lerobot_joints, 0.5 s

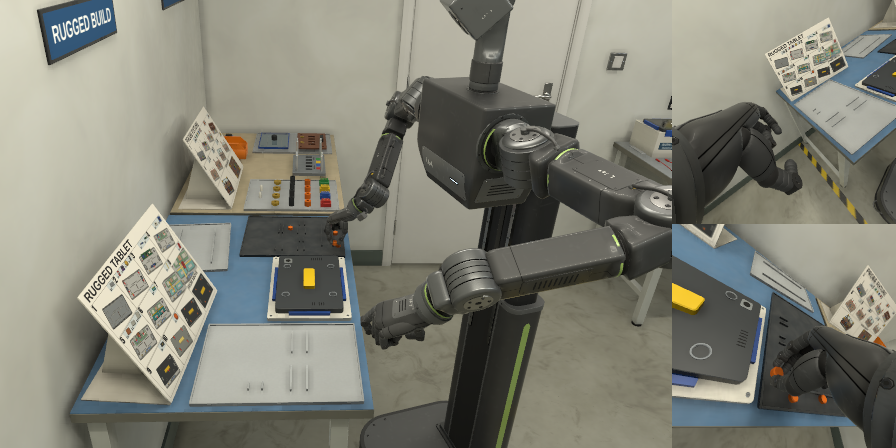R joints -48 68 -18 125 -22 -60 117, 241 -378 63, 8 0 -100, 79 -61 6, 9, tips 13 28 105, 20 49 106, 5 49 105, -8 35 47, -18 35 43. L joints 70 98 -83 112 -63 45 160, 401 373 307, -13 -28 -95, -91 42 0, 26, tips 13 -13 90, 13 -66 92, 6 -36 62, -8 -34 55, -18 -32 50. Torso joints 871. Base. Camera 729 1010 875, -30 -84 -46, -95 32 3
{"right_j1.pos": -48.0, "right_j2.pos": 67.6, "right_j3.pos": -18.2, "right_j4.pos": 124.7, "right_j5.pos": -21.9, "right_j6.pos": -60.3, "right_j7.pos": 117.1, "right_grip.pos": 11, "right_thumb_x.pos": 12.7, "right_thumb_y.pos": 27.7, "right_thumb_z.pos": 104.6, "right_index_x.pos": 20.3, "right_index_y.pos": 49.2, "right_index_z.pos": 105.9, "right_middle_x.pos": 5.5, "right_middle_y.pos": 48.7, "right_middle_z.pos": 105.4, "right_ring_x.pos": -8.3, "right_ring_y.pos": 35.1, "right_ring_z.pos": 47.2, "right_little_x.pos": -18.5, "right_little_y.pos": 34.9, "right_little_z.pos": 43.0, "left_j1.pos": 70.2, "left_j2.pos": 97.8, "left_j3.pos": -83.4, "left_j4.pos": 112.1, "left_j5.pos": -62.8, "left_j6.pos": 45.1, "left_j7.pos": 160.5, "left_grip.pos": 32, "left_thumb_x.pos": 12.9, "left_thumb_y.pos": -12.9, "left_thumb_z.pos": 90.2, "left_index_x.pos": 13.3, "left_index_y.pos": -65.8, "left_index_z.pos": 91.8, "left_middle_x.pos": 5.6, "left_middle_y.pos": -36.4, "left_middle_z.pos": 62.1, "left_ring_x.pos": -8.2, "left_ring_y.pos": -34.2, "left_ring_z.pos": 55.4, "left_little_x.pos": -17.9, "left_little_y.pos": -32.5, "left_little_z.pos": 49.9, "t1.pos": 871.0, "forward.pos": 0.0, "left.pos": 0.0, "turn_left.pos": 0.0}

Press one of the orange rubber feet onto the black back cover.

{"right_j1.pos": -32.2, "right_j2.pos": 61.6, "right_j3.pos": -29.7, "right_j4.pos": 124.7, "right_j5.pos": -21.1, "right_j6.pos": -53.1, "right_j7.pos": 94.4, "right_grip.pos": 0, "right_thumb_x.pos": 13.7, "right_thumb_y.pos": 39.7, "right_thumb_z.pos": 100.8, "right_index_x.pos": 18.9, "right_index_y.pos": 42.5, "right_index_z.pos": 103.8, "right_middle_x.pos": 5.2, "right_middle_y.pos": 43.9, "right_middle_z.pos": 103.4, "right_ring_x.pos": -8.4, "right_ring_y.pos": 35.3, "right_ring_z.pos": 46.9, "right_little_x.pos": -18.0, "right_little_y.pos": 34.2, "right_little_z.pos": 43.7, "left_j1.pos": 70.2, "left_j2.pos": 97.8, "left_j3.pos": -83.4, "left_j4.pos": 112.1, "left_j5.pos": -62.8, "left_j6.pos": 45.1, "left_j7.pos": 160.5, "left_grip.pos": 31, "left_thumb_x.pos": 12.8, "left_thumb_y.pos": -12.8, "left_thumb_z.pos": 90.1, "left_index_x.pos": 13.5, "left_index_y.pos": -65.1, "left_index_z.pos": 91.8, "left_middle_x.pos": 5.7, "left_middle_y.pos": -36.4, "left_middle_z.pos": 62.2, "left_ring_x.pos": -8.2, "left_ring_y.pos": -34.7, "left_ring_z.pos": 54.7, "left_little_x.pos": -18.1, "left_little_y.pos": -33.2, "left_little_z.pos": 49.4, "t1.pos": 871.0, "forward.pos": -0.1, "left.pos": 0.1, "turn_left.pos": 0.0}
